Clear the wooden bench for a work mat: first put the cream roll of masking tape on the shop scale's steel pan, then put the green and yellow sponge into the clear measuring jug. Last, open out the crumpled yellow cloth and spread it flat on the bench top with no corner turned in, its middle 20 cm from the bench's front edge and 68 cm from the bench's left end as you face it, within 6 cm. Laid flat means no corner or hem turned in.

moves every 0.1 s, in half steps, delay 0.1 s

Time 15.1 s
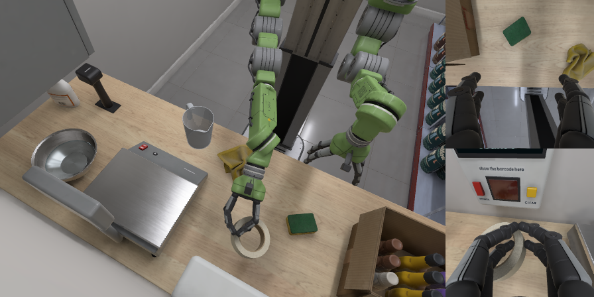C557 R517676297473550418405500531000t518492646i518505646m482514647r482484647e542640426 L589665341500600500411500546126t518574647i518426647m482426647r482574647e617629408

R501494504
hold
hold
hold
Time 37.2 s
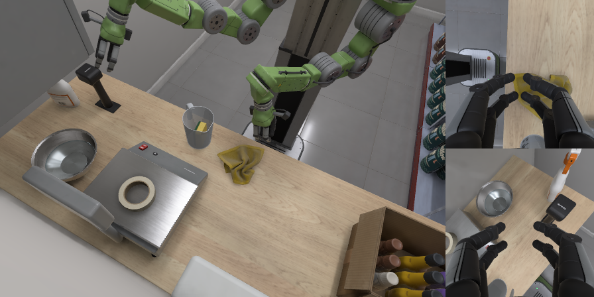C557 R406647426454585474473515595046t518469646i518531647m482531647r482469646e495630475 L549696389523597488458499409011t519512647i518485647m482492647r482509647e599654435

L514524499t500495500i500506500
Lt500496500i500505500
L504502500i500505500
L502498500500500500500t500497499i500505498m500506498r500494498
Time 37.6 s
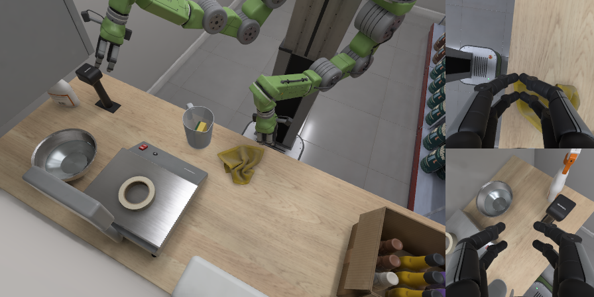C557 R406647426454585474473515595046t518469646i518531647m482531647r482469646e495630475 L552702388524597490463500407000t519505647i518491647m482493647r482507647e601659435

Lt500488494i500517491m500519491r500481491
L504500502t500494497i500509495m500511495r500489495
L502508502t500497499i500505498m500506498r500493498
L502520502i500504498r500494497
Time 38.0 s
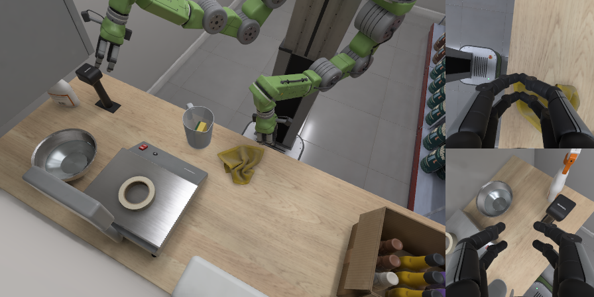C557 R406647426454585474473515595046t518469646i518531647m482531647r482469646e495630475 L552702388524597490463500407000t519504646i518493646m482495647r482506647e601659435

L500534500t500498498r500494497e498520498
L500542500t500497498m500506497r500494497e500518500
L500548500
L500550502t500497499
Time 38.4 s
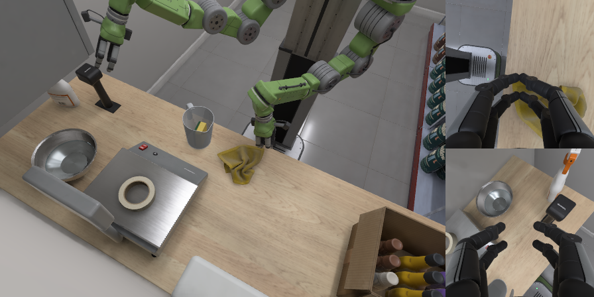C557 R406647426453585474473515595046t518469646i518531647m482531647r482469646e495631475 L552709388524597491463500407000t519505646i518492646m482494647r482506647e601662435

L500542502m500505497r500495497
L502532502i500504498
L504520500
L504512502t500493496i500511495m500512494r500488494
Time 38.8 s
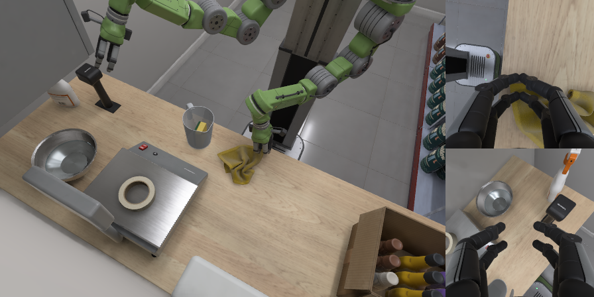C557 R406647426454585474473515595046t518469646i518531647m482531647r482469646e495631475 L551718388524597491463500407000t519505646i518492646m482494646r482506646e601669435

Lt500483490i500525486m500526485r500474485
Lt500474483i500537474m500537473r500462473
Lt500474483i500537473m500538472r500462472
hold
hold
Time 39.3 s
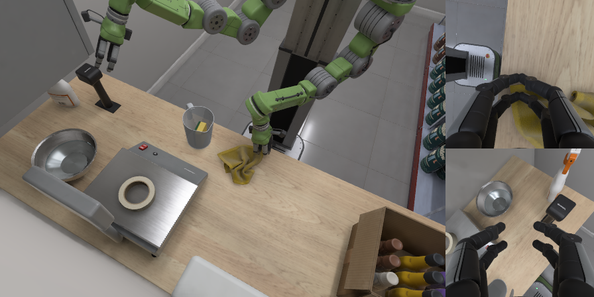C557 R406647426453585474473515595046t518469646i518531647m482531647r482469646e495631475 L552720388524597490463500407000t519503645i518494645m482495646r482505645e601670436

Li500537474r500462473
L502500500
L500500500
Lr500462472
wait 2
L514500497500502500500
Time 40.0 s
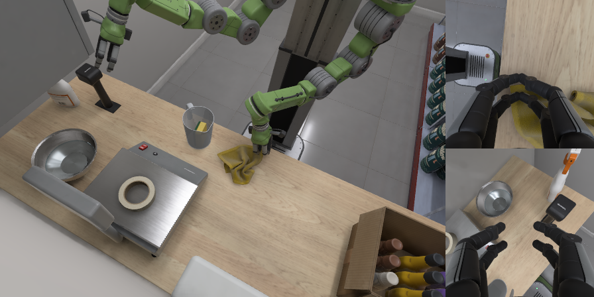C557 R406647426453585474473515595046t518469646i518531647m482531647r482469646e495631475 L551720388524597490463500407000t519503645i518494645m482495646r482504646e601670435

L527500490500504500500
L539500483500506500500
L549498478500508500500
L558500474500510500500
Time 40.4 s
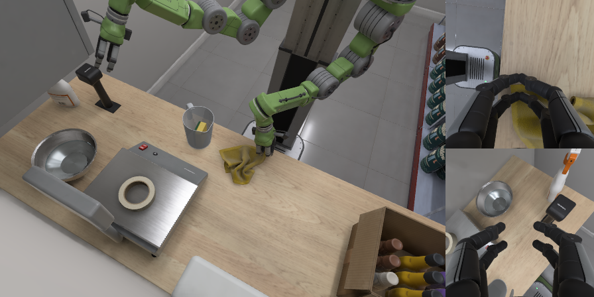C557 R406647426454585474473515595046t518469646i518531647m482531647r482469646e495631475 L556720386524597490461500408000t519503645i518494645m482495646r482504646e604671436

L564500469500512500500
L566500465500514500500
L566500463498516498500
L565500461498518498500
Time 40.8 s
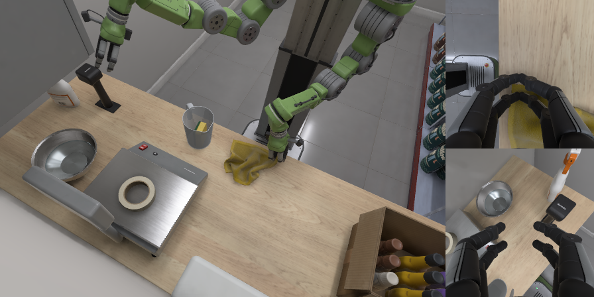C557 R406646426454585474473515595046t518469646i518531647m482531647r482469646e495631475 L568720379522597488453500412000t519503645i518494645m482495646r482504646e612672437

L563500457500520498500
L561500453500522498500
L557498452500526500500
L554500448500530500500
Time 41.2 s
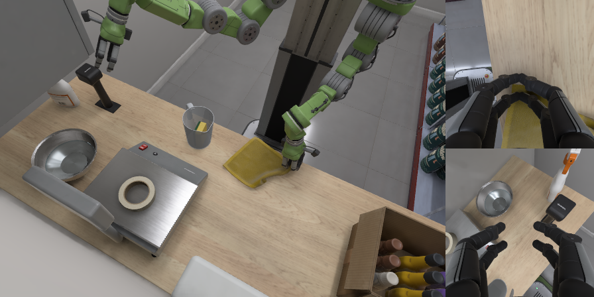C557 R406646426454585474473515595046t518469646i518531647m482531647r482469646e495631475 L579720371521597485442500418000t519503645i518494645m482495646r482504646e618673436

L550500444498532500500
L544498441498534500500e513496481
L542498439498536500500e508492477
L535500435498536500500
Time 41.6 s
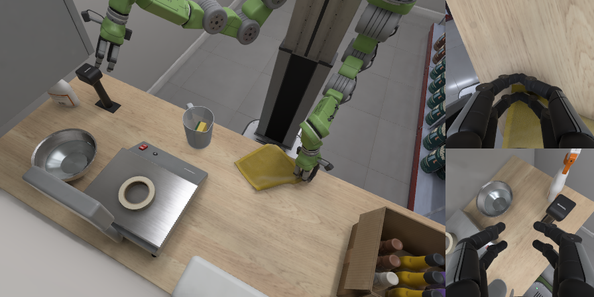C557 R406647426454585474473515595046t518469646i518531647m482531647r482469646e495630475 L590720360517597481426500433000t519503645i518494645m482495646r482504646e622674434

L531500434498538500500
L523498430498540500500
L517500429498540500500
L509498429498540500500
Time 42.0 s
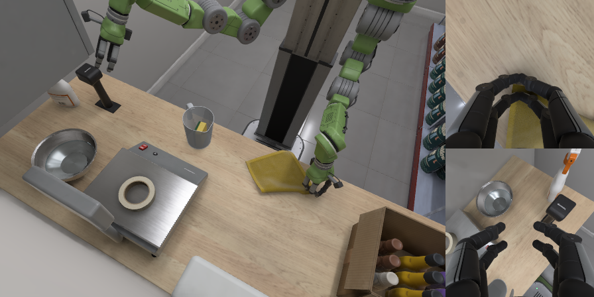C557 R406647426454585474473515595046t518469646i518531647m482531647r482469646e495630475 L597720343510597477408500460000t519503645i518494645m482495646r482504646e623672427

L503498430498540500500
L497498428498540500500
L491498428498540500500
L485498431498538500500
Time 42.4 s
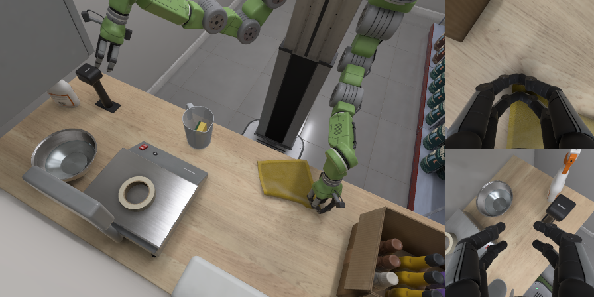C557 R406646426453585474473515595046t518469646i518531647m482531647r482469646e495630475 L597720328503597475401500488000t519503645i518494645m482495646r482504646e622668415

L481498437498534502500
L480498445498530502500
L483498455498526500500
L486498467498520500500
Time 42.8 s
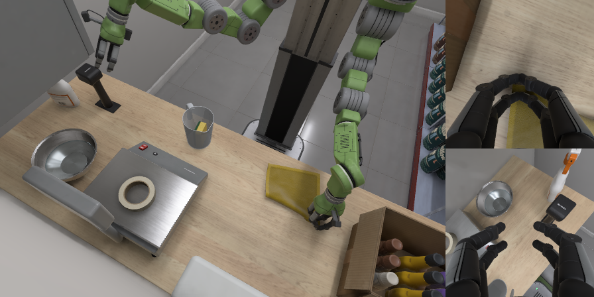C557 R406647426453585474473515595046t518469646i518531647m482531647r482469646e495630475 L593720315497597475401500512000t519503645i518494645m482495646r482504646e620661403

L488498477500514502500
L493498488
L500498498498502500500
hold
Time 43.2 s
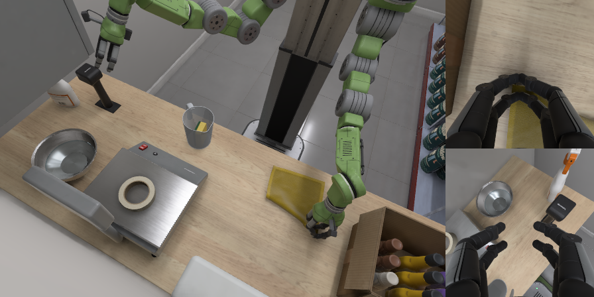C557 R406646426453585474473515595046t518469646i518531647m482531647r482469646e495630475 L590720308493597475403500525000t519503645i518494645m482495646r482504646e618657397

hold
hold
hold
L502488502
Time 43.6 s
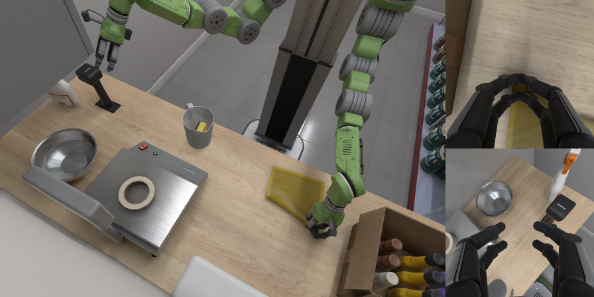C557 R406646426453585474473515595046t518469646i518531647m482531647r482469646e495630475 L590720308494597475403500525000t519503645i518494645m482495646r482504646e618658397

L502474502500498502500
L504456504502494504500
L508442503502490504500
L510424503507484508500
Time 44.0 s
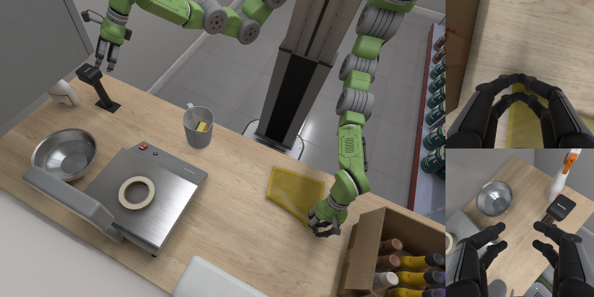C557 R406646426453585474473514595046t518469646i518531647m482531647r482469646e495630475 L590713308493597475403498522000t519503645i518494645m482495646r482504646e618656397

L512412505511474511500i500536474r500463472
L514408505515462517500t500481488i500529481m500531480r500470480
L516414505518452521500t500487492i500520488m500522487r500478487
L516422505520448521500t500495497i500510495m500512494r500488494
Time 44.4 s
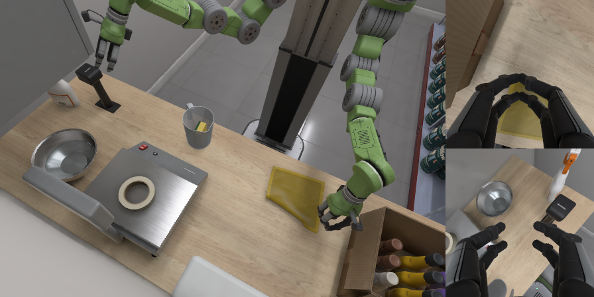C557 R406647426453585474473515595046t518469646i518531647m482531647r482469646e495630475 L592695309488597481401488500000t519503645i518494646m482495646r482505646e620648395

L516430505524446520500t500501499i500501499m500502498r500498498
L514436505523448518500t500501499i500500499r500498498
L514436505523448518500
L515438507525448516500m500503499e514458473
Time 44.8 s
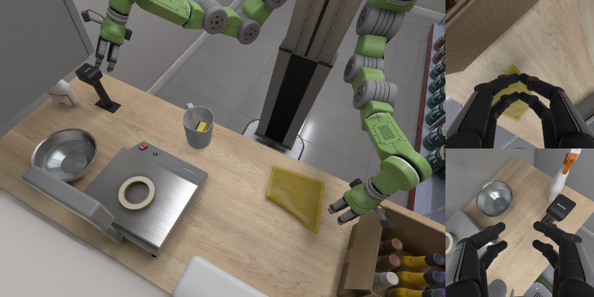C557 R406646426453585474473515595046t518469646i518531647m482531647r482469646e495630475 L594681310480597490412478459000t519506645i518492645m482494645r482506646e623638390

L515438507527448516500t500495498i500508497m500509496r500491496e514458471
L515438507527448514500t500505501i500495502m500495501r500504501
L517438507527448512500t500503501i500498502m500498501r500502501
L517436507529452512500i500499502m500498501
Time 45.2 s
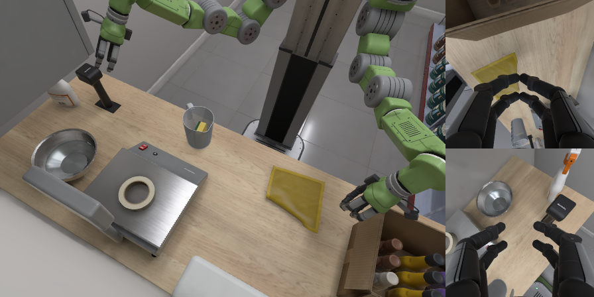C557 R406646426453585474473514595046t518469646i518531647m482531647r482469646e495630475 L597668311471596500437481425000t519508645i518491646m482492646r482507646e626630385

L517436507527456510500e516454477
L515442507525462508500t500499501i500504500m500501500r500499500e514466477
Re498500496 L513452507521468507500m500502500r500498500e513466485
L511460507516476505500t500498500m500503500r500502500
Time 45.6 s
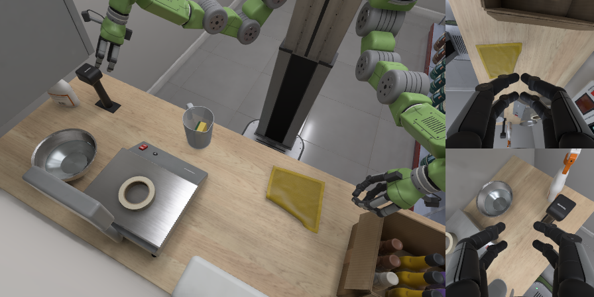C557 R406646426453585474473515595046t518469646i518531647m482531647r482469646e495630475 L599656312464593507462492408001t519509646i518492647m482491646r482508646e630620381

L509470507510482503500i500503498m500501499r500499499
L506484506506490502500t499488494i500519490m500517491r500482491
Lt499479487i500532478m500530480r500468480
L502498504t500477485i500534475m500532477r500467477
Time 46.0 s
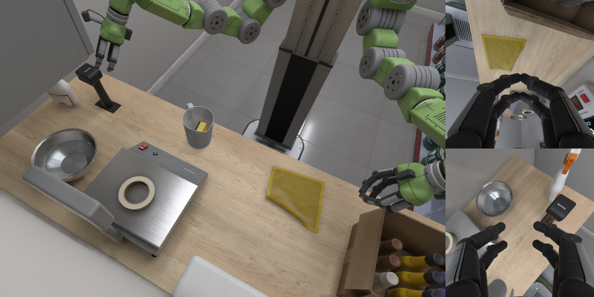C557 R406646426453585474473515595046t518469646i518531647m482531647r482469646e495631475 L601650312460591510476500403000t519506646i518496646m482495645r482506645e632615380

Lt500484490i500525484m500523485r500477485
Lt500492495i500515491m500514492r500486492
Lt500499499i500505498m500503498r500496498
L502500506t500502500i500500499m500499500r500501500
L501500508m500499500r500501500
hold
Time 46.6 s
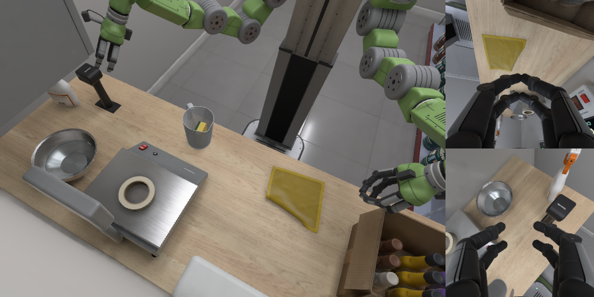C557 R406646426453585474473514595046t518469646i518531647m482531647r482469646e495631475 L601650312461591510476500403000t518508645i518495645m482493645r482506645e632615380

Li500501500
Lt500489495i500515492m500515492r500485492
Lt500480488i500528481m500528481r500472481
Lt500478486i500531477m500531478r500469478
L500502506500498500500t500483489i500526482m500525483r500475483
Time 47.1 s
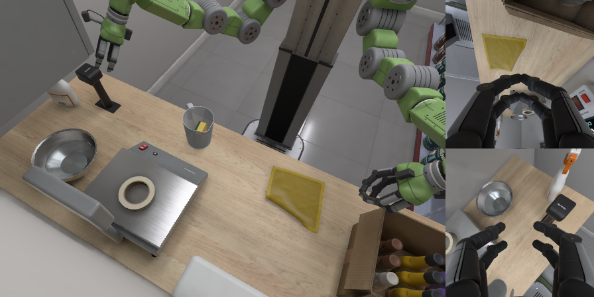C557 R406646426453585474473514595046t518469646i518531647m482531647r482469646e495631475 L600650313461591510476500403000t518507644i518497644m482495643r482505643e632615381

L495512516500494498500t500498496i500507494m500507494r500493494
L490524527500486496500t500521501i500479502m500480502r500520502
L483534535502478496500t500530503i500465504m500467504r500533504
L477546542502468494500r500531504e483570543
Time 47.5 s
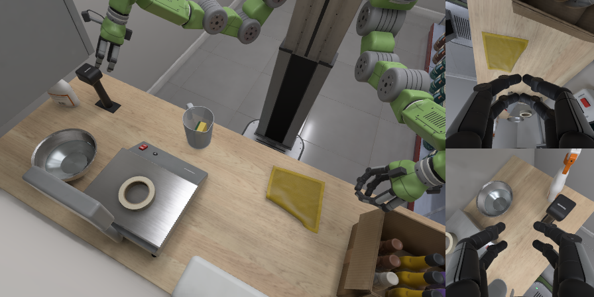C557 R406646426453585474473514595046t518469646i518531647m482531647r482469646e495631475 L599654316462592507483500401012t518517644i518489644m482487643r482512643e631620383

L471560548501460492500t500513502i500481502m500482502r500518502
L468566552503452492500t500502500i500494500m500494500r500506500
L468568552503448492500i500499500m500499500r500501500
Re498498498 L470570550502446494500t500498500i500501500m500501500r500499500e478590560
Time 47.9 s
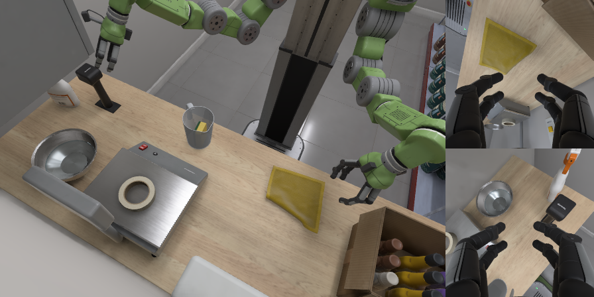C557 R406646426454585474473514595046t518469646i518531647m482531647r482469646e495631475 L592666325466594496515501401057t518536646i518464647m482463647r482536647e627639394

L471570548500446496500m500502500
L473570548500446498500i500502500m500502500r500498500
L473572548500446500500t500499500m500502500
L473576546498446500500
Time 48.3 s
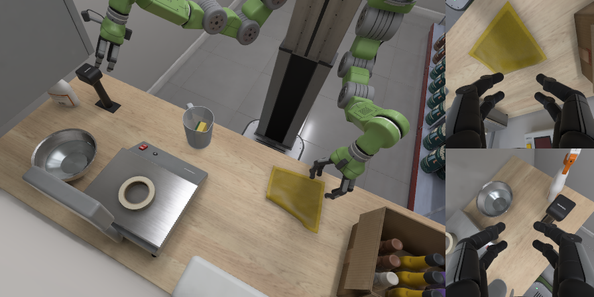C557 R406646426453585474473515595046t518469646i518531647m482531647r482469646e495631475 L587679334472595484548499412054t518535646i518465647m482464647r482536647e623658408

L473580546496448502500t500499500r500499500
L473582544496452502500m500501500r500499500
L475586542496460504500t500499500i500501499m500502500r500498500
L479584538496470504500
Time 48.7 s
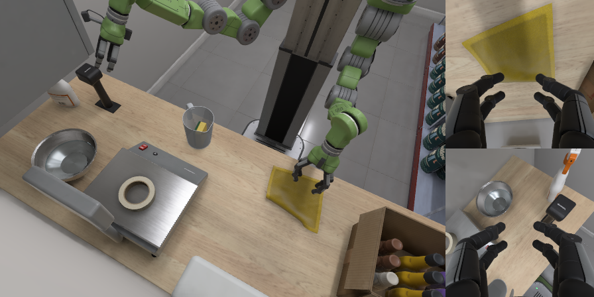C557 R406646426454585474473514595046t518469646i518531647m482531647r482469646e495631475 L580699344481594472579498439052t518534646i518466647m482466647r482534647e621676421

L484578529498484502500m500501500
L489566521500494502500
L493552515
L497538510
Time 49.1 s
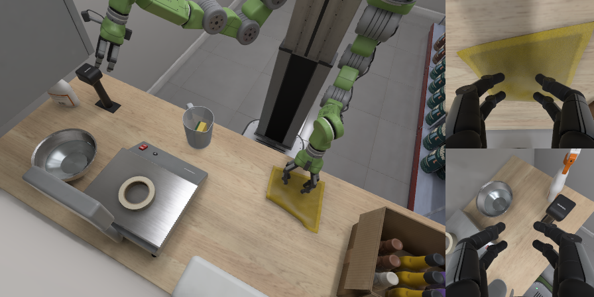C557 R406647426454585474473515595046t518469646i518531647m482531647r482469646e495631475 L577714350482593469586499448051t518533646i518467646m482467647r482533647e622686431

L500524506500500500500
L500512500
L493504490
L485500483
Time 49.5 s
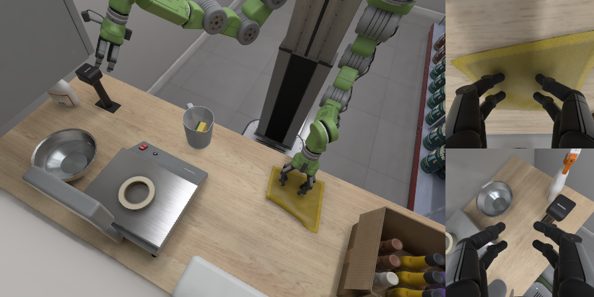C557 R406647426453585474473515595046t518469646i518531647m482531647r482469646e495631475 L576719350482593469586499448051t518533646i518467646m482467647r482533647e623688433

L476500474
L467500466i500500501
L461500459500500502500
L455498455
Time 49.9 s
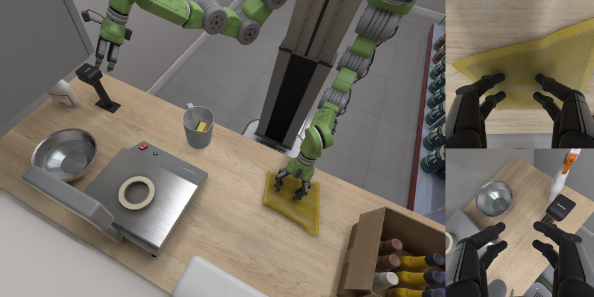C557 R406647426453585474473515595046t518469646i518531647m482531647r482469646e495631475 L570719344482593469586499448050t518533646i518468646m482467647r482533647e619686427

L452498451
L452500449i500499501
L452500449500500502500
L452498451i500498500
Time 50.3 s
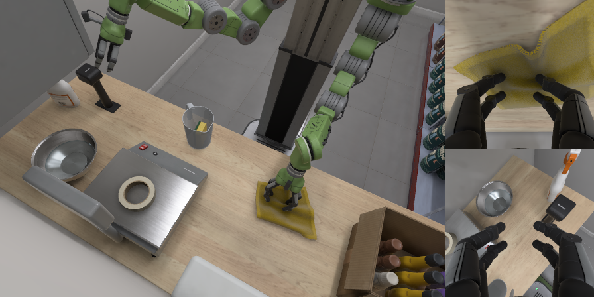C557 R406647426453585474473515595046t518469646i518531647m482531647r482469646e495631475 L559719333482594470586500448049t518533646i518468647m482467647r482533647e612680417

L452498451i500498500
L452498451498502502500
L454498451
L459498457498500504500
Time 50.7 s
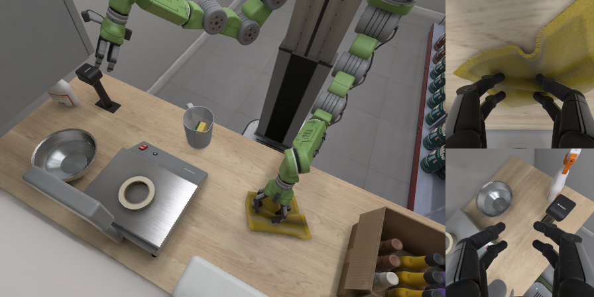C557 R406647426453585474473515595046t518469646i518531647m482531647r482469646e495631475 L549719324481594470585500448050t518533646i518467647m482467647r482533647e604670407

L465498464i500499500
L474498472
L482498477
L489498487
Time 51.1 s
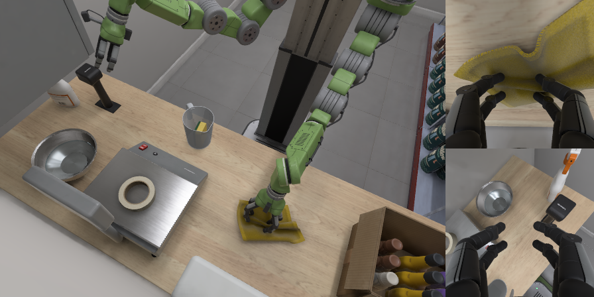C557 R406647426453585474473515595046t518469646i518531647m482531647r482469646e495631475 L541719316480593470585501448051t518533646i518467647m482467647r482533647e597659399

Lt500499501
hold
L502498502
hold
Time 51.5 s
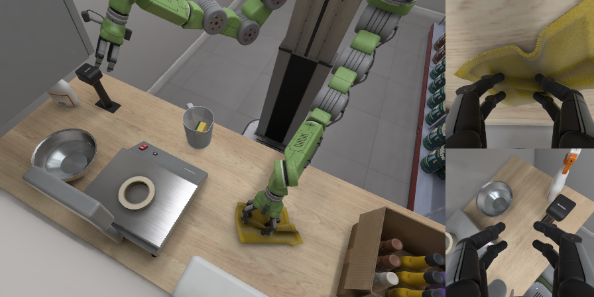C557 R406647426454585474473515595046t518469646i518531647m482531647r482469646e495631475 L539719314480593470585501448050t518533647i518466647m482467647r482533647e596655397

hold
L509500509
L516500521t500500499i500501500
L522500530t500501499
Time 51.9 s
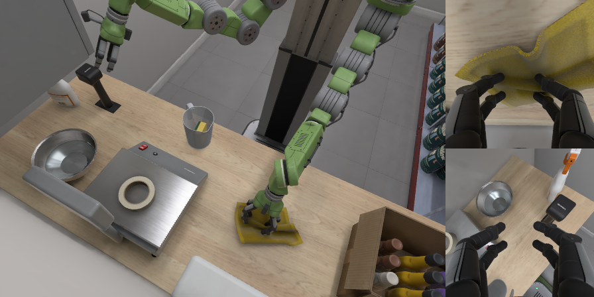C557 R406647426454585474473515595046t518469646i518531647m482531647r482469646e495631475 L539719315480593470585501448050t518532647i518466647m482467647r482533647e596656397

L527500538
L532498548
L536498556
L538500559502500500500
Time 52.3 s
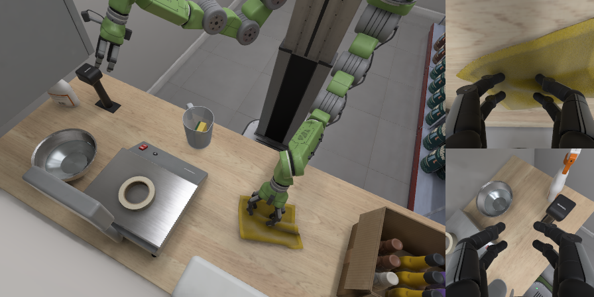C557 R406647426454585474473515595046t518469646i518531647m482531647r482469646e495631475 L545719323480593470585502448050t518533646i518467647m482467647r482533647e601667404

L538500559
L538500559
L538500559
L538500559
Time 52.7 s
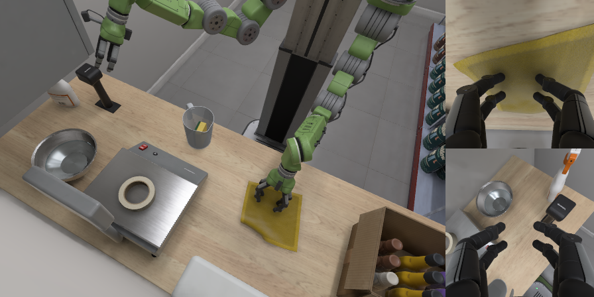C557 R406646426454585474473515595046t518469646i518531647m482531647r482469646e495631475 L551719334480593470585502448050t518533646i518467647m482467647r482533647e608678415

L538500557
L536500556
L534500554
L531500546
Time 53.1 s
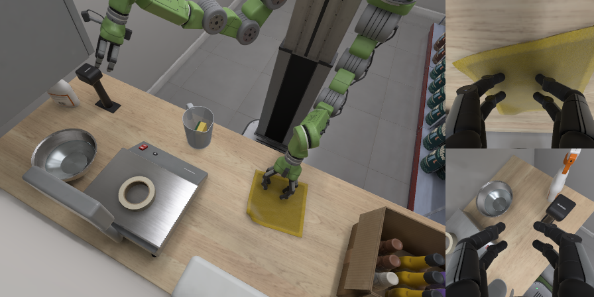C557 R406646426454585474473515595046t518469646i518531647m482531647r482469646e495631475 L560719347479593470585502448050t518533646i518467647m482467647r482533647e614684425

L527500538t500500501
L520500529
L513500519
L509500511t500499500
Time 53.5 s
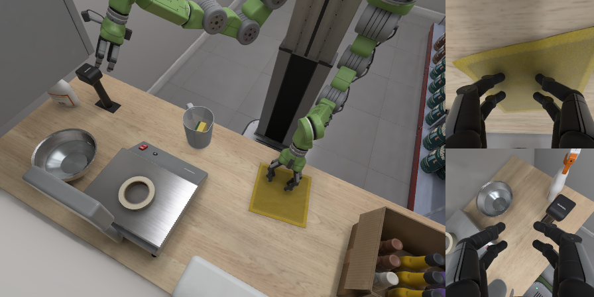C557 R406646426454585474473515595046t518469646i518531647m482531647r482469646e495631475 L564719355480593470585502448050t518533647i518467647m482467647r482533647e619688432

hold
hold
L502500500
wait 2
L502500500
